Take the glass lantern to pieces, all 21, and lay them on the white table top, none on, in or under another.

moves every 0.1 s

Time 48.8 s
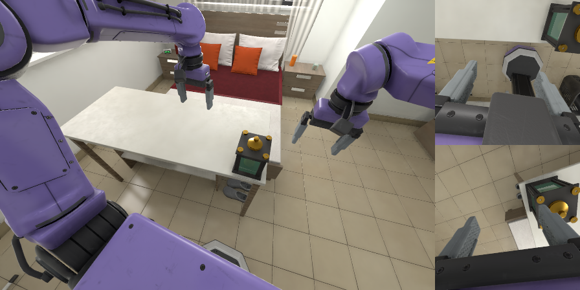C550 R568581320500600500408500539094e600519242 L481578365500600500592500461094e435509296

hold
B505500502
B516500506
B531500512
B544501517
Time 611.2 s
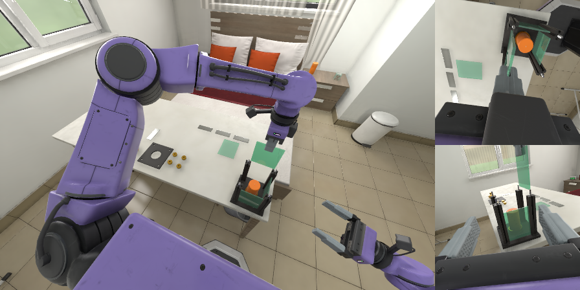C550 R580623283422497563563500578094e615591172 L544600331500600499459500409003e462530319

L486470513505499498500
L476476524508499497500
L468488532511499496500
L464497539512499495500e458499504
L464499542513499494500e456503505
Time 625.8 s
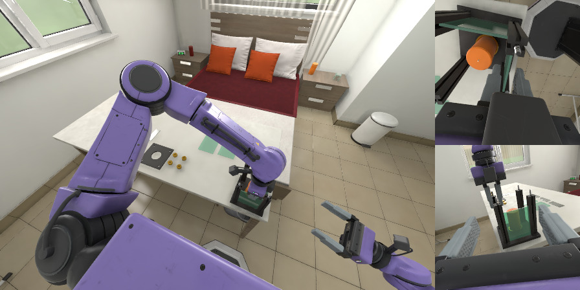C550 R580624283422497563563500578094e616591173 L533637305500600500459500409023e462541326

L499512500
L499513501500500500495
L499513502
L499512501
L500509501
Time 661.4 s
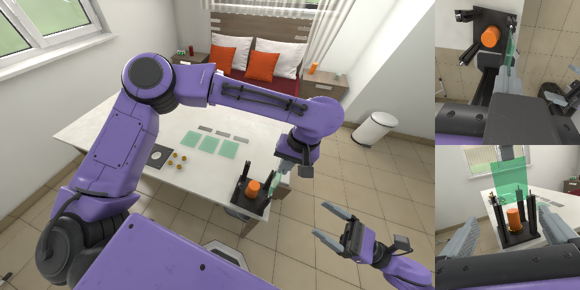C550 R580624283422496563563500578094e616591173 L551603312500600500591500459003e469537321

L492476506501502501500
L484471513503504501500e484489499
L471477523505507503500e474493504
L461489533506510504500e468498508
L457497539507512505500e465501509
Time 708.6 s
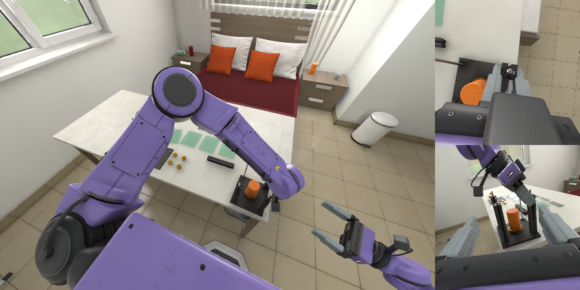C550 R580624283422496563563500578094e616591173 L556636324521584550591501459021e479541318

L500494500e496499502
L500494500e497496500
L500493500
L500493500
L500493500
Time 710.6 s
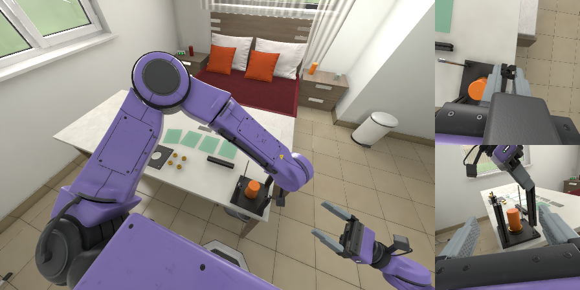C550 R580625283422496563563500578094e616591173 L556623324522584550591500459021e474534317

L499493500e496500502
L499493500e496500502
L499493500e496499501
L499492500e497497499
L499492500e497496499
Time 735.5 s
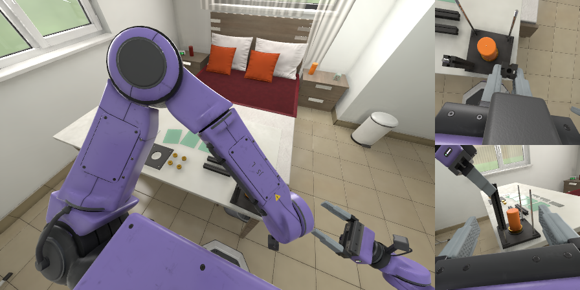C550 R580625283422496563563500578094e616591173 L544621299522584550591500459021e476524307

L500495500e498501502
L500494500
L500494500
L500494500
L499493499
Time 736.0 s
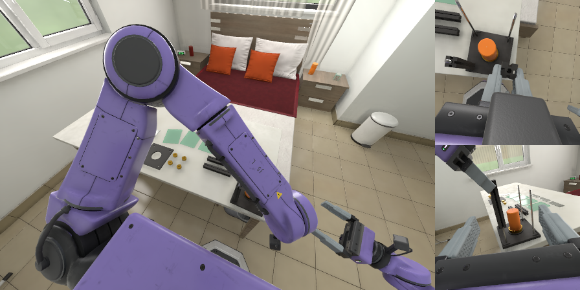C550 R580625283422497563563500578094e616591173 L545619298522584550591500459021e475524308

L499493499
L499493499
L500494500
L500494500
L500493499
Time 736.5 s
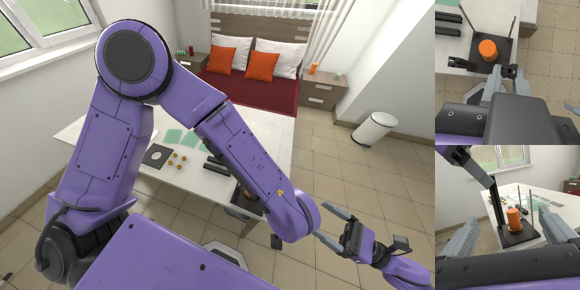C550 R580625283422496563563500578094e616591173 L545616298522584550591500459021e473523307

L500493499
L499493500
L499493501
L499493501
L500493501
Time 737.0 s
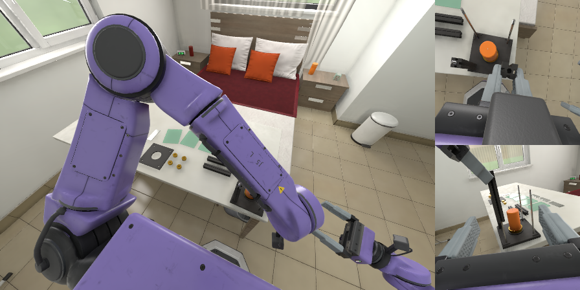C550 R580625283422496563563500578094e616591173 L544613299522584550591500459021e471521307

L500493500
L500493499
L500493499e497500502
L501493499e497501502
L500493500
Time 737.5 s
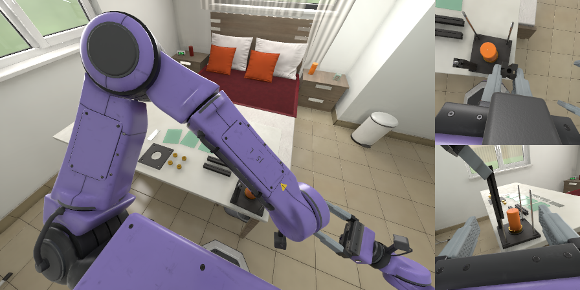C550 R580625283422497563563500578094e616590173 L545610298522584550591501459021e470521307

L500493500
L499493501
L499493500
L499493500
L500493500
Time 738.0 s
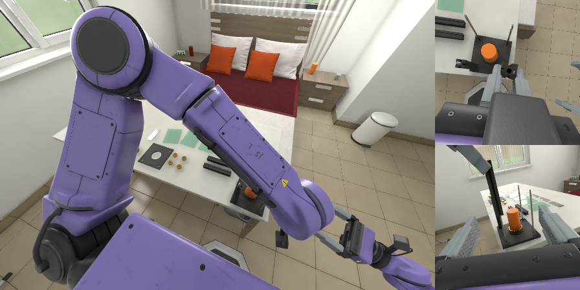C550 R580624283422496563563500578094e616591173 L545607298522584550591500459021e468520307

L499495500
L499496500
hold
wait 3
L500499500
L500497499
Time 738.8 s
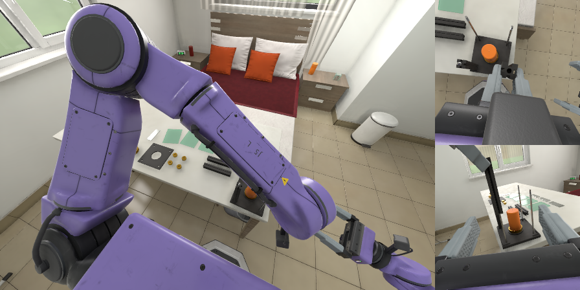C550 R580624283422496563563500578094e616591173 L544605299522584550591500459021e467519306

L500495499
L500494499
L499494500
L499494500
L499493501
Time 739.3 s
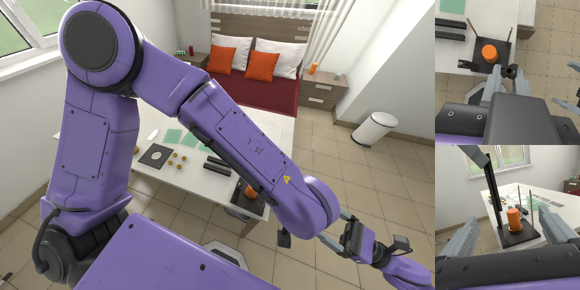C550 R580624283422496563563500578094e616591173 L544603298522584550591500459021e466518306

L500493500
L500493500
L499493499
L500493500
L500493500e497501503
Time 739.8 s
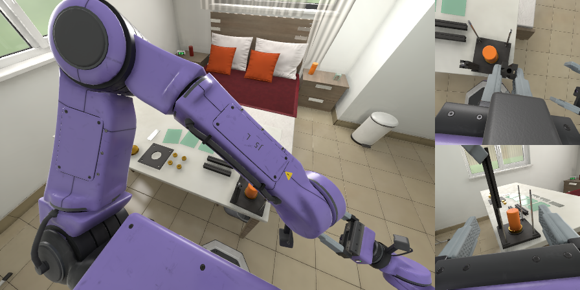C550 R580624283422496563563500578094e616591173 L544600298522584550591500459021e465517305

L500493501e497501503
L500493501
L500493501
L500492500
L500492500
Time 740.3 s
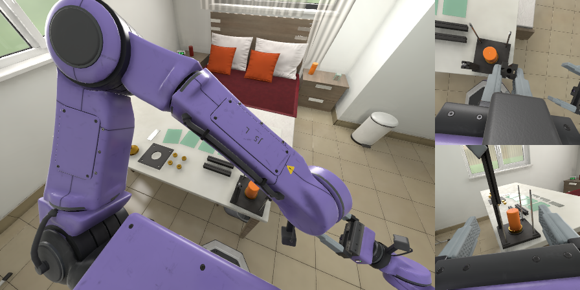C550 R580624283422496563563500578094e616591173 L545597299522584549591500459021e464517306

L500493500
L499494500
L499494500
L499493500
L500493500
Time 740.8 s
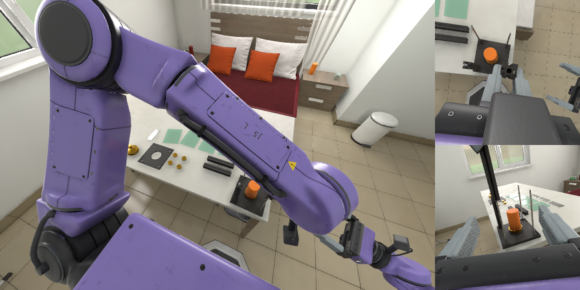C550 R580624283422496563563500578094e616591173 L544594299522584550591500459021e462516305

L500493500
L500493500
L500493500
L500493500
L500494500
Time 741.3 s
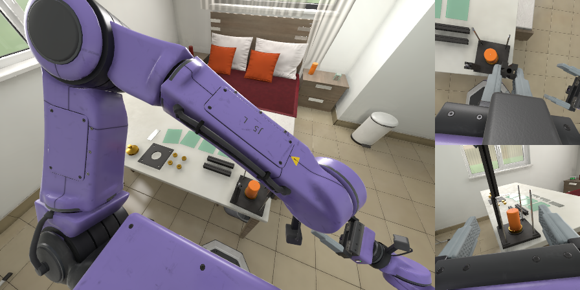C550 R580624283422496563563500578094e616591173 L545591299522584550591500459021e461515304

L501495500
hold
hold
hold
L499494501e497501503
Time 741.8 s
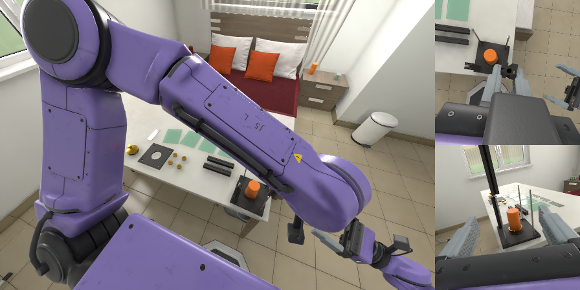C550 R580624283422496563563500578094e616591173 L545590299522584550591501459021e461515304

L496489503499500499500
L488488514496497498500
L478493526494495498500e466508518
L469498535492493497500e457514523
L465502538491493496500e451519524
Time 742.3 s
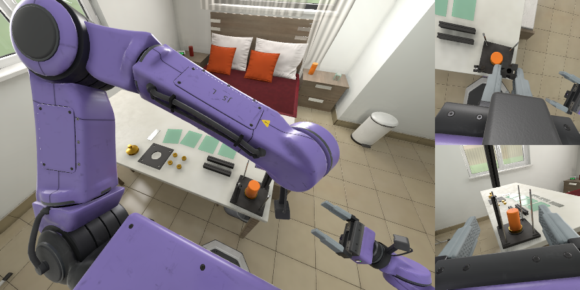C550 R580625283422496563563500578094e616591173 L537587308522587544593494465021e450518310

L464505539490492496500e449521521
L464505539490492496500e450524517
L463504540490492497500e449526513
L463502542491492497500e450528509
L464502543490492497500e454528505
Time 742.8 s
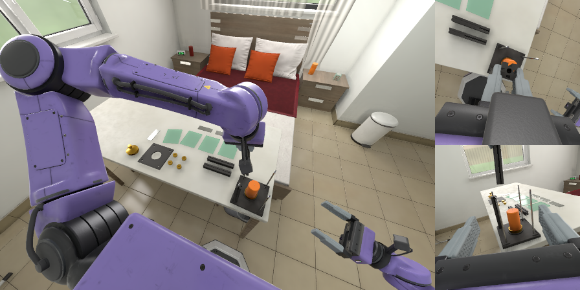C550 R580625283422497563563500578094e616590173 L520589326523592533596484478021e427529318

L466501542490492496500e459528502
L466502541490492496500e462527500
L466502539491492496500e465526497
L464502539491492496500e468525495
L463503538490491496500e472524494
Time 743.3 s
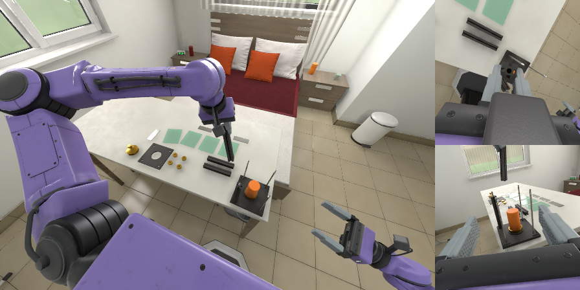C550 R580624283422497563563500578094e616591173 L505590345526594521597475493021e409542317

L465509534488490496500
L469517527486489495500
L478525514485488494500
L486529502484487494500
L491532495484487494500
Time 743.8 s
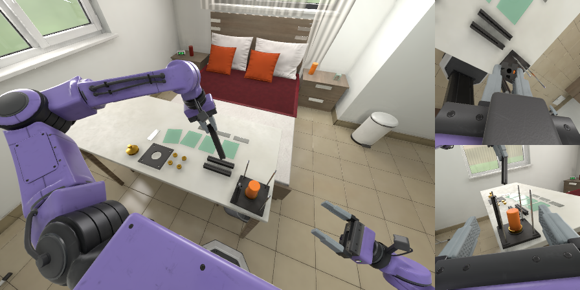C550 R580624283422497563563500578094e616591173 L494600352532595505593468517021e400551315

L493533492484487493500
L492534492484487493500
L492533493484487493500
L491532493484487494500
L492531493484487493500
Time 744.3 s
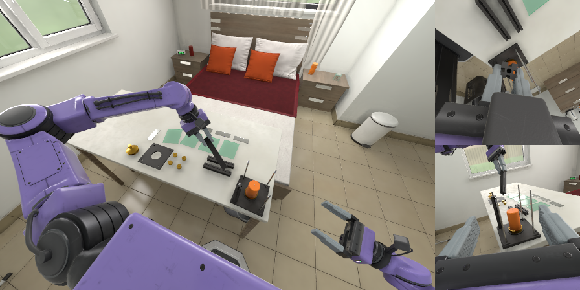C550 R580624283422497563563500578094e616591173 L490615349542590489583466544021e395559313

L492530493483487493500
L491529494483487493500
L492529496483487493500e493516495
L492529497484487493500e493517495
L493530496484488494500
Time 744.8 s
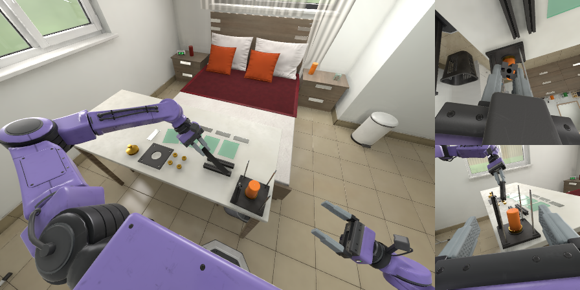C550 R580624283422497563563500578094e616591173 L487628347556580476568472568021e391566310

L492530495484487494500
L492531495484487493500
L491532496484487493500
L492532496484487493500
L492532497484487493500
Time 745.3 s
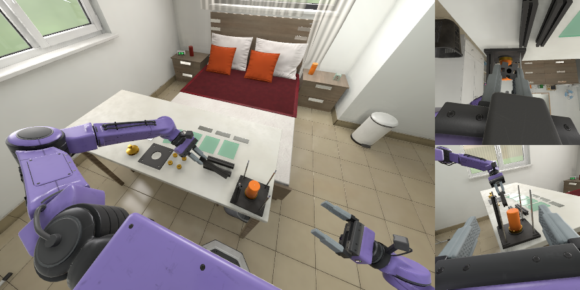C550 R580625283422497563563500578094e616591173 L483643345569566470551486585021e390571309

L492534496484487493500
L493536495484488494500
L497541495488491495500
L501542497492494497500
L503535498
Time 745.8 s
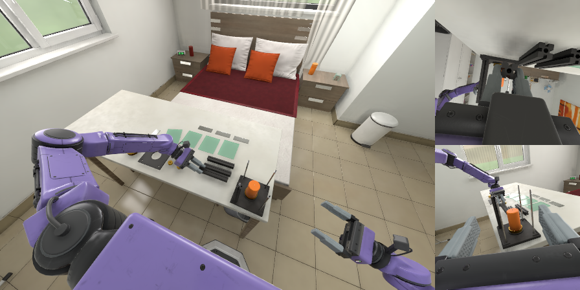C550 R580625283422497563563500578094e616591173 L482661343578554469537500593021e393577313

L503524499
L501512499
hold
hold
L500500500
hold
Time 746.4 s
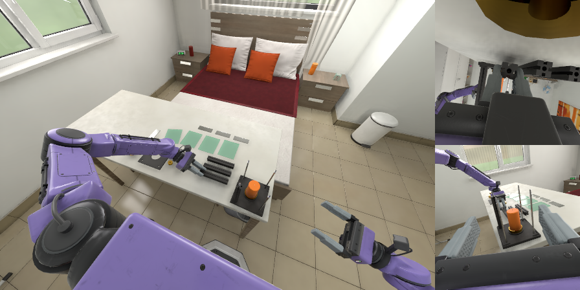C550 R580625283422497563563500578094e616591173 L482665343578554469536500593021e396579315

hold
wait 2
L501501499
L500502499
L500502499
L500502500500500499500
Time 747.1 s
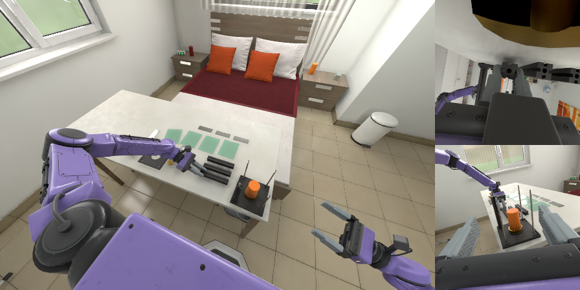C550 R580625283422497563563500578094e616591173 L482666343578554469536500593021e396579315

L500503500
L500503500
L500503500
L501502500
L501502500
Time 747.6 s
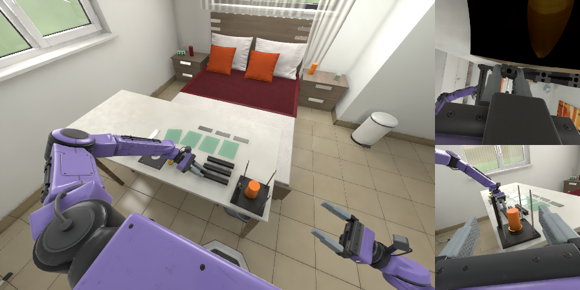C550 R580625283422497563563500578094e616591173 L482668343578554469537500593021e397580316

L501503500
L500504500
L499504500
L500500500
L499500500
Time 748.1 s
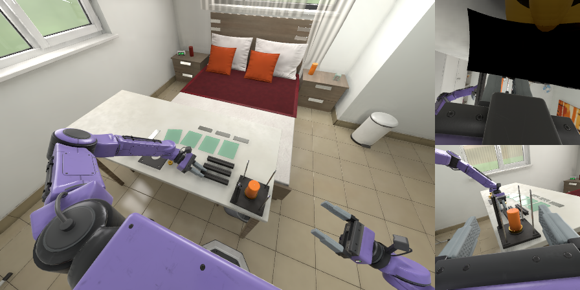C550 R580625283422496563563500578094e616591174 L482668343579554469536500593021e398580317

hold
hold
hold
hold
L500500500500500500514
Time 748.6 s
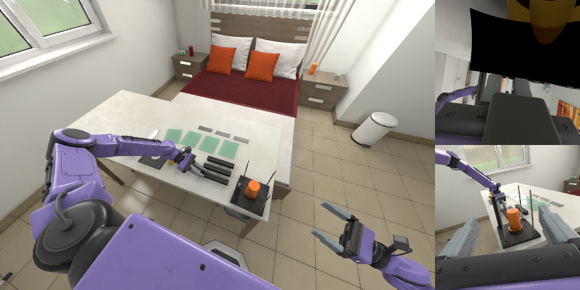C550 R580625283422496563563500578094e616591173 L482668343579554469536500593021e397580316

L500500500500500500513
hold
hold
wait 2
L499493500
L499484500
